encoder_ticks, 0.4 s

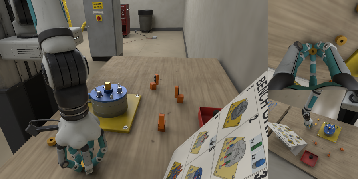R joints 47 46 100 0 35 -103, 427 -399 18, 0 0 -100, 56 83 0, 22, tips 0 -19 147, 18 -6 148, 11 14 147, -11 15 147, -19 -6 148. Torso joints 755. Base. Camera 626 -697 392, -19 87 -46, 98 20 -4
2587,2567,3182,2047,2443,877,22,0,-19,147,18,-6,148,11,14,147,-11,15,147,-19,-6,148,755,0,0,2048

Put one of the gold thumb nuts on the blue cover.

2588,2559,3185,2047,2449,876,5,0,-3,138,-4,1,134,-2,-3,134,1,-2,134,4,1,134,755,0,0,2048
